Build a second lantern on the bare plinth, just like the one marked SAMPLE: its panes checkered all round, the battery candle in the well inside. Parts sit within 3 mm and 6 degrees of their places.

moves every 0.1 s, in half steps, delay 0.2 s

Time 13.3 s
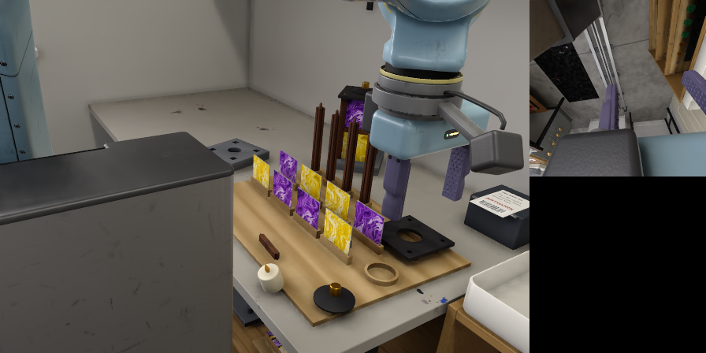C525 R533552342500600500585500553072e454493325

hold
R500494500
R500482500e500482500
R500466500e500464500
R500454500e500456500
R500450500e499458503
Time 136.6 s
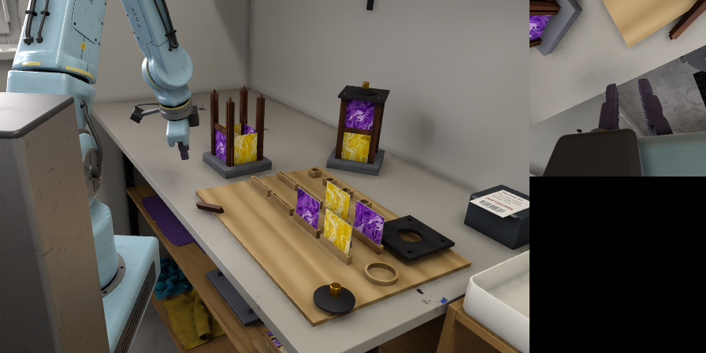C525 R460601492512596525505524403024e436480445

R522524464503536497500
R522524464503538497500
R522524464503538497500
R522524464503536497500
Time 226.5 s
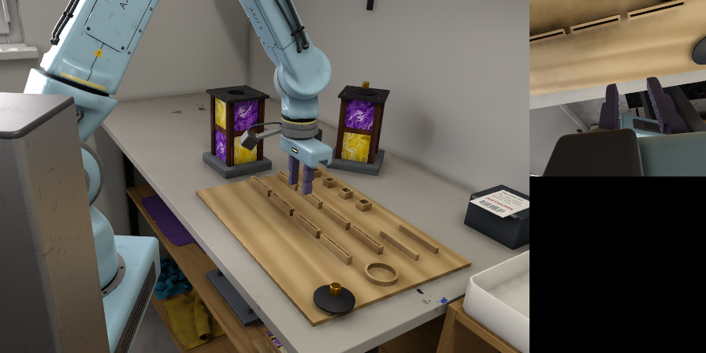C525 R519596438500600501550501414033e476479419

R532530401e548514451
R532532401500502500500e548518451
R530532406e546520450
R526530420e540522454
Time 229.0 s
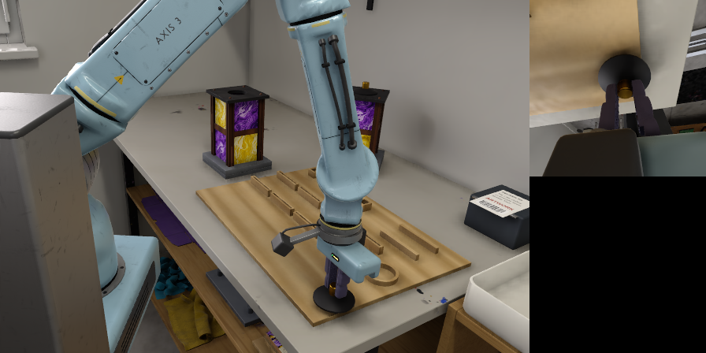C525 R532620401499600500548500413016e501493401

R500480500
R498462504
R489452530500496500500
R478454560500492500500
R470456583500490500500
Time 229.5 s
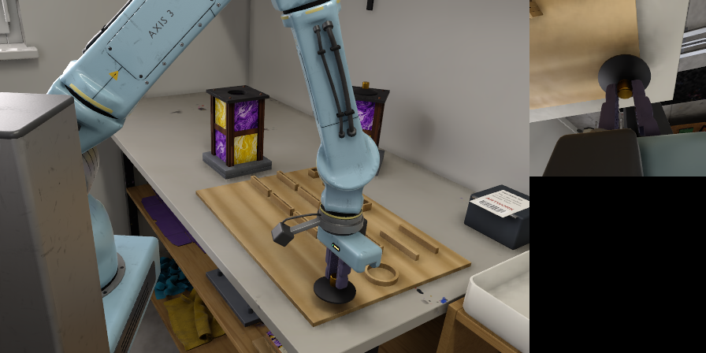C525 R531613403499600500549501413016e495488402

R467462590500490500500
R468466593500488500500
R467466595500488500500
R468464593500490500500
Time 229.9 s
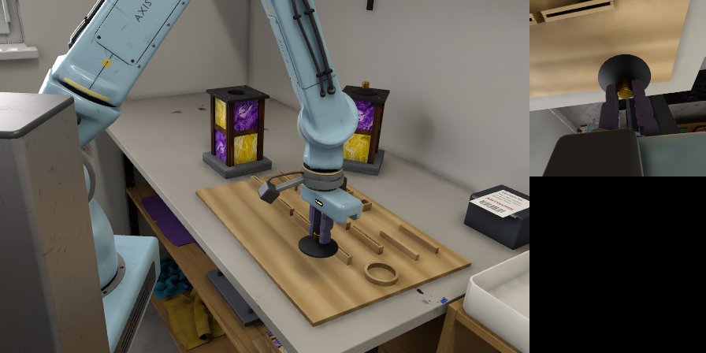C525 R524604423500600500556500417016e484482413

R468464593500490500500
R466466592500488500500
R467464597502488501500
R467464595501488503500
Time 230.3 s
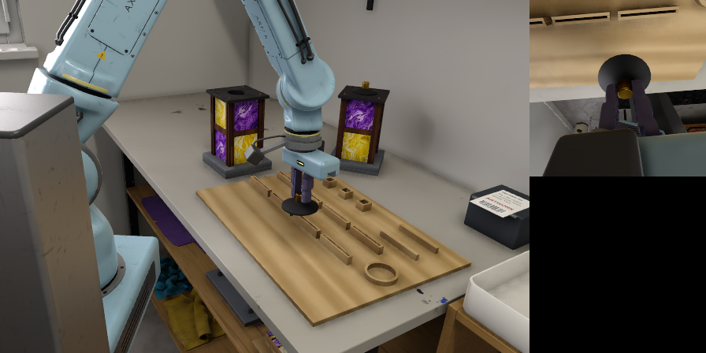C525 R517596443500600499563499423016e473479422

R467464595500488500500
R468466593500490500500
R467464595500490500500
R467466595500488500500
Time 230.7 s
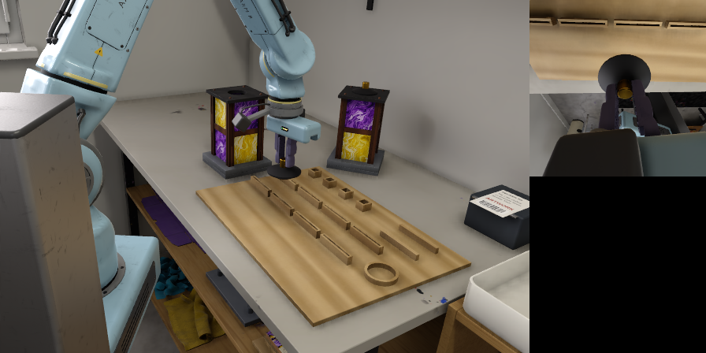C525 R510588464500600499570500428016e466478428

R466466592500488500500
R466464594502490501500
R468466593502490501500
R468466593500488500500
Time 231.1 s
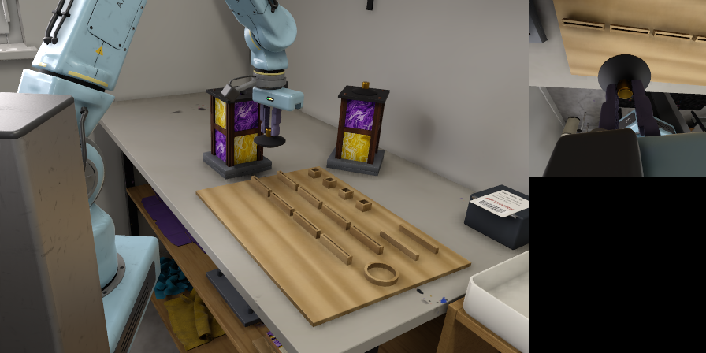C525 R502580485500600500575500434016e461480435

R468466593500488500500
R467466595500490500500
R467466595500490500500
R468466593500488500500
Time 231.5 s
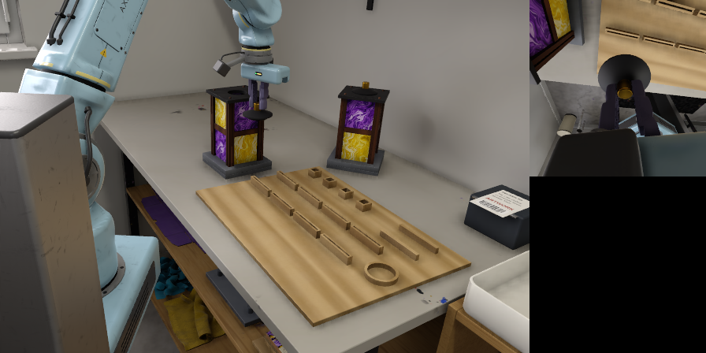C525 R495573506500600499581500441016e458484444

R468464593500488500500
R466466592502490501500
R466470592502490501500
R470490583500490500500
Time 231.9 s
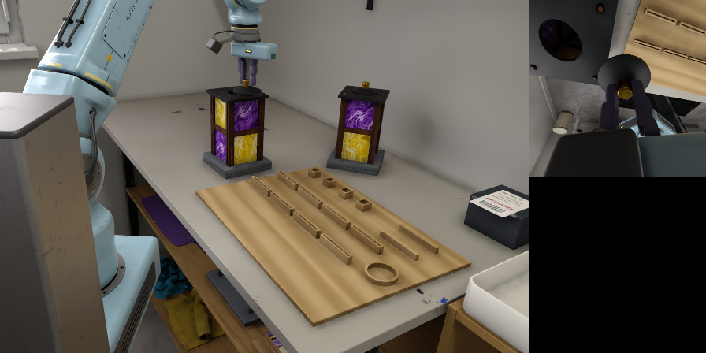C525 R488565526500600499585500448016e457491455

R477512568500492500500
R487526540
R496530514502498501500
R502522501
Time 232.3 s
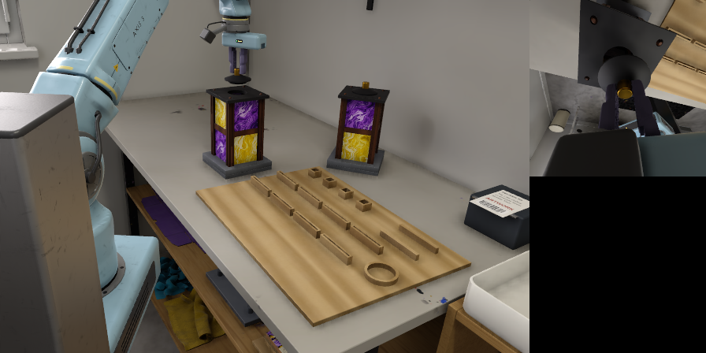C525 R482566541500600499588500453016e456502465

R502514501
R500506500
hold
hold
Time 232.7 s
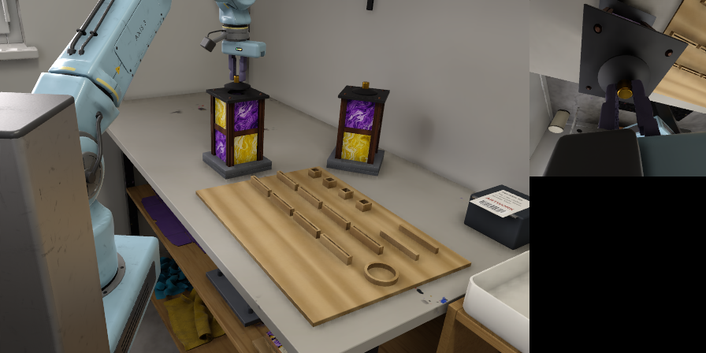C525 R482569541499600500589500454016e456503466

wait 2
R500504500
R500508500
R500510500
R502510501
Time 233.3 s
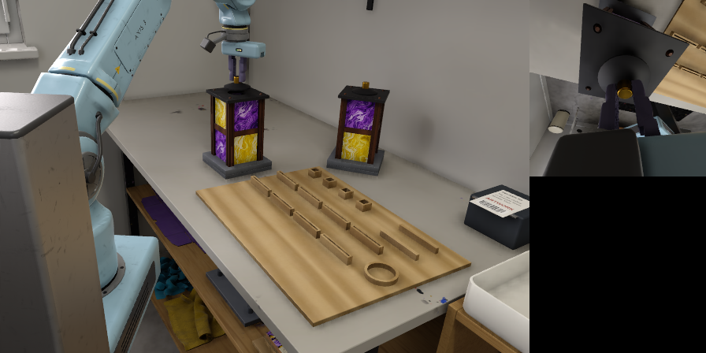C525 R482570541499600500589500454016e456503466

R502510501
R500508500
R498506499
R500506500
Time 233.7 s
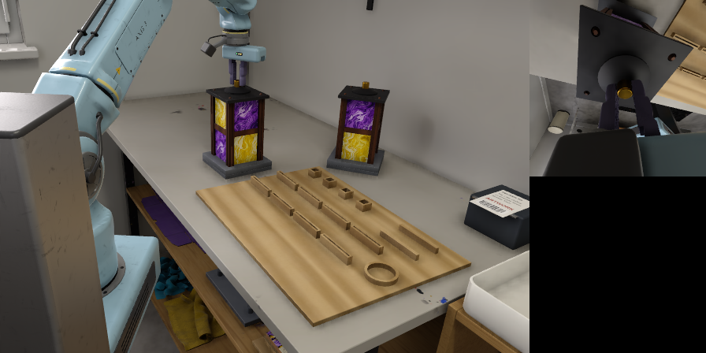C525 R483572541499600499589500454016e456503466

hold
hold
hold
R500504500498500499517
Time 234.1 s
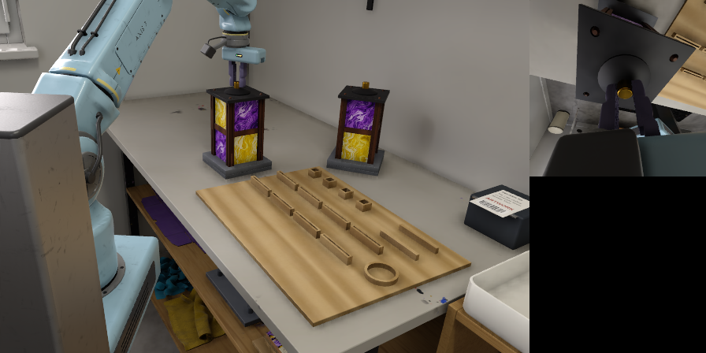C525 R483573541499600500589501454016e457503466

hold
hold
R500498500
hold
hold
